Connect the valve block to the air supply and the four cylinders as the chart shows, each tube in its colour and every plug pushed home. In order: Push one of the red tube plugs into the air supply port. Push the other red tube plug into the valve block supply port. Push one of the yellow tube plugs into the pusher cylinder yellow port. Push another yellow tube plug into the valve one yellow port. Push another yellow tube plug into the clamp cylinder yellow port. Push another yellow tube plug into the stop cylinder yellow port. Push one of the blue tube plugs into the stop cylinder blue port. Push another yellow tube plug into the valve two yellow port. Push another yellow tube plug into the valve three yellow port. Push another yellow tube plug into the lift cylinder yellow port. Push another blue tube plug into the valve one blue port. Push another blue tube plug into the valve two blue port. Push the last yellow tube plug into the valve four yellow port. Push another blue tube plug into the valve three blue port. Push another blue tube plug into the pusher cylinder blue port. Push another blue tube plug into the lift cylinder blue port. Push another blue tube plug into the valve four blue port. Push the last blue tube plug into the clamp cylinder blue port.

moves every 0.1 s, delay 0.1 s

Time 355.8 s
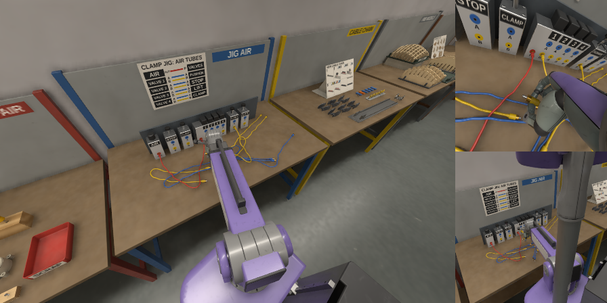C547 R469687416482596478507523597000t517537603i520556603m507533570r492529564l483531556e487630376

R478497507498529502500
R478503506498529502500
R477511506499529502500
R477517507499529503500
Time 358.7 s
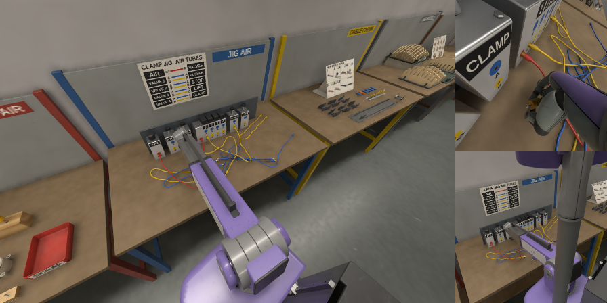C547 R441703437465594504583529549000t517541603i521550601m507533570r492529563l483531556e449644397

R503501497502481494500
R503501496502477493500
R503501496503475493500
R503502496504473492500t502508496i501492495r500500499
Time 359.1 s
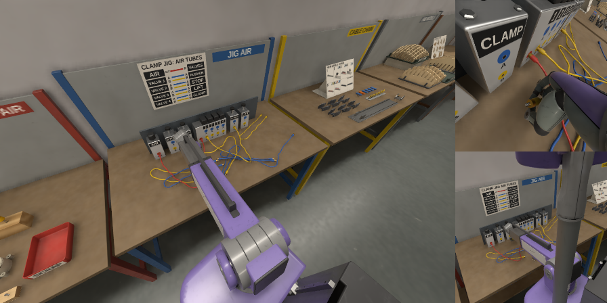C547 R442704436473596498569521569000t517541603i521550601m507533570r492529563l483531556e451646393

R504502495505473492500t502510494i501491493
R504503495506473493500t502511493i502490492
R503502496506473493500t503513491i503488490
R503502497507473494500t503515490i503487489
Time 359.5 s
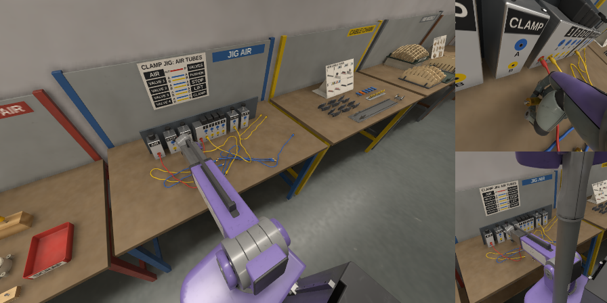C547 R443705435484599496543511590000t517541603i520550601m507533570r492529563l483531556e455648388

R502502496507473494500
R503504496507475496500
R502505496506479497500
R502511498505486498500
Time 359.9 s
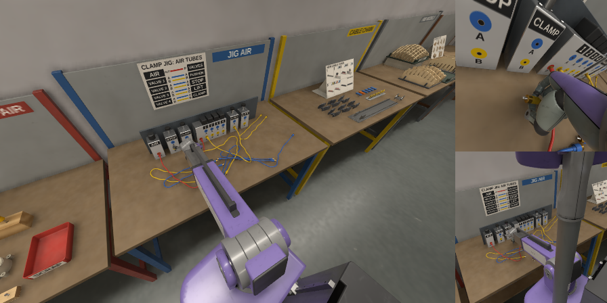C547 R444706434492600501511500599000t517541602i520550601m507533570r492529563l483531556e461651383

R501516499503493499500
R501514500t502511494i502490492
Rt502510494
hold
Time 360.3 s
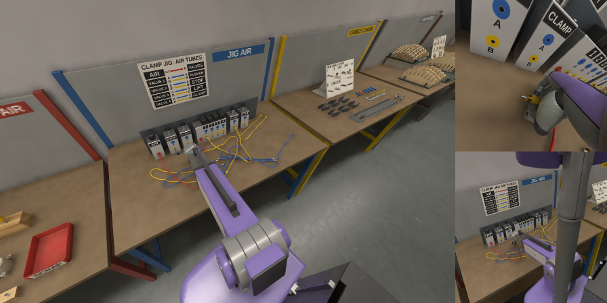C547 R444711434493600504501496600000t517541602i520550602m507533570r492529563l483531556e462655383

hold
Rt502506497i501493495
Ri501494495
Rt501501500i500499498m500500503r499500503l500500502
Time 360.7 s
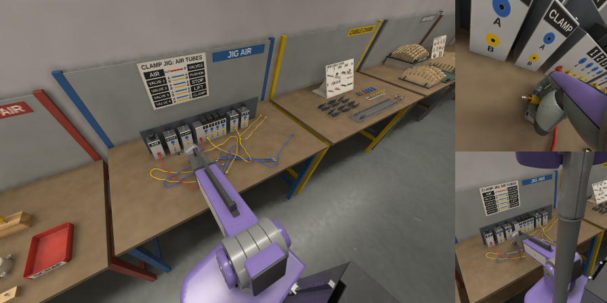C547 R444711434493600504501496600000t517541603i521550602m507533570r492529563l483531556e462655382

Rt501494500i499510502m500501511r499501506l500500506
Rt500489500i498518504m500502510r499502512l500501512
Rt500487501i497516504m500502508r499502511l500500508
Rt499491500i498511502m499504511
